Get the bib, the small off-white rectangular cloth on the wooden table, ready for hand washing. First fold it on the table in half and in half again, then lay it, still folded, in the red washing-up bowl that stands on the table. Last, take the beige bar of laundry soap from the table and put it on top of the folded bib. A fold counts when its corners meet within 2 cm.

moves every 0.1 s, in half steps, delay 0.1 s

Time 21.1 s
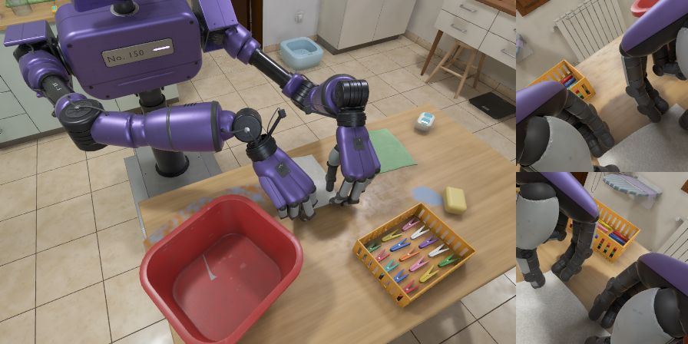C549 R528712402512599510566500425026t526556718i542607720m511609719r482570616l463568605e373643428 L562713414485599496473500596027t527445717i541391719m511393719r483430616l463432604e552706549

R496502509t500505499i500493499m500496500 L496504509t500497500i500504500m500504500
R496502509t500505500i500494500m500496500 L496506509t500497500m500504500
R496504509t500503500i500496500m500496500 L496504507t500497501i500504501m500504501
R496502509t500503500i500495500m500496500 L496504507i500504501
R496502509t500504500i500495500m500496501 L496506509t500497501i500505500m500504501
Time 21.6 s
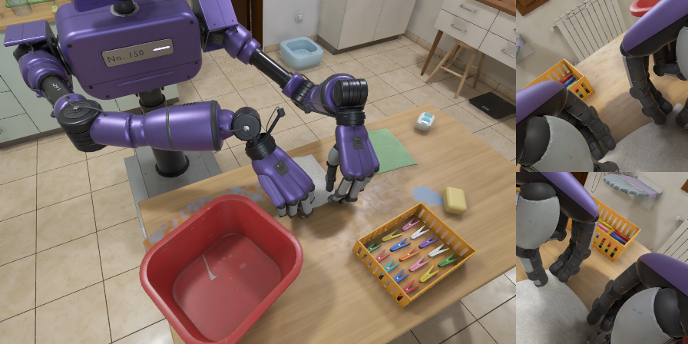C549 R527713403512599510566500425011t526563717i542598719m511603719r482570616l463568605e372643427 L562713415485599496473500596016t527439718i541396720m511399719r483430616l463432604e552707551

R496504509i499495500 L496506509t499495500i500507499m500505500
R496504509t500503501i499495500m500496501 L496506509t499495499i500507499m500505500
R496504509t500504500i500494500m500495500 L496506509t499495500m500505500
R496504509t500505500i500494500m500495500 L496504507t500496500i500504500m500504500
R496504509t500506500m500495500 L497504505t500496500i500504500m500504500
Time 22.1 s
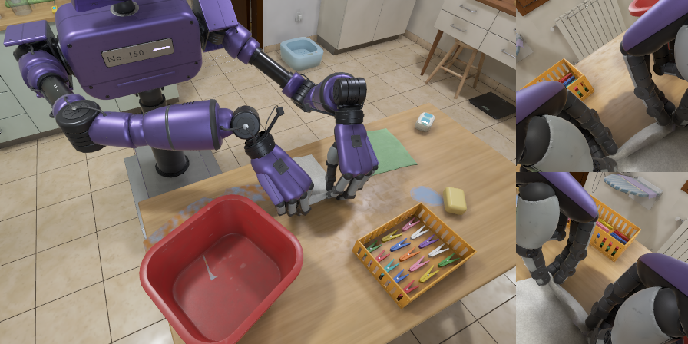C549 R527712404512599510566500425000t526568718i542591720m511597719r482570616l463568605e371643427 L561713417485599496473500596001t526433718i542405719m511405719r483430616l463432604e552707552

Rm500495500 Lt500495500i500504500m500505500
Rt500507499m500495500 Lt500494500i500505500m500505500
Rt500502499m500494499 Lt500498499i500505500m500506500
Rt501515495i498493497m500493496r500500497l500500498 L496508503t500490497i499505499m499505498r500500499l501500499
Rt503528490i496487495m499488494r500500495l501500495 Lt501475492i497510496m499512495r500499495l501499496
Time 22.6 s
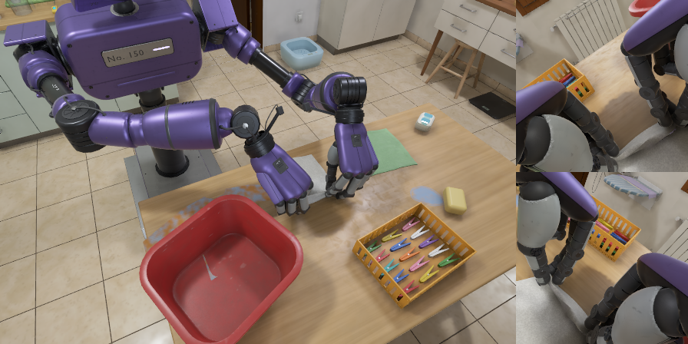C549 R526712405512599510566500425000t526569719i542588720m511594720r482570616l463568604e371643427 L561712417485599496473500596000t527434719i542410720m512408720r483430616l463432604e553707552

Rt504539485i495483493m498484491r500500495 Lt503463486i495515493m498516491r500500495l501499495
Rr500500495l502501496 Lt503460485i495517493m498517491r500500495l501499496
Rr500501495l501501496 Lr500500495l501499496
Rr500501495l501501496 Lr500499495l501499496
Rr500501495l500501496 Lr500499495l501499496
